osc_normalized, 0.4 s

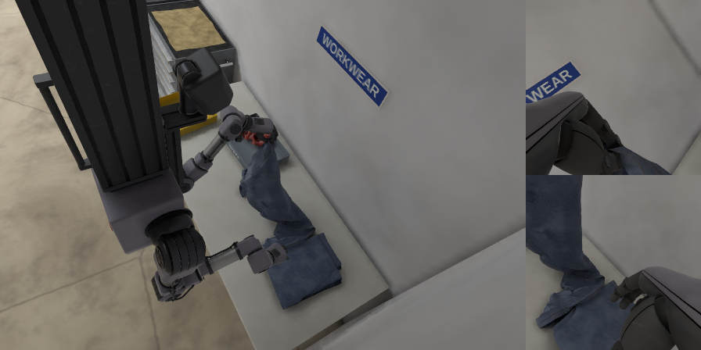R 410 -215 1107, 5 1 -100, 97 25 5, 83, tips 15 -2 124, 25 96 126, 5 96 125, -15 95 122, -38 95 107. L 578 164 1369, 42 -19 -89, -81 35 -46, 0, tips 14 -39 124, 21 -50 125, 5 -51 126, -11 -47 122, -28 -48 109. Base. Camera -40 -532 2415, 39 43 -81, 86 -48 16

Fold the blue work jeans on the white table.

[0.000, 0.000, 0.000, 0.000, 0.000, 0.000, -0.73, 0.000, 0.000, 0.000, 0.000, 0.000, 0.000, 0.000, 0.000, 0.000, 0.000, 0.000, 0.000, 0.000, 0.000, 0.000, -0.003, 0.019, 0.422, -0.061, -0.140, -0.021, 1.00, 0.000, 0.000, 0.000, 0.000, 0.000, 0.000, 0.000, 0.000, 0.000, 0.000, 0.000, 0.000, 0.000, 0.000, 0.000, 0.000, 0.000, 0.000]
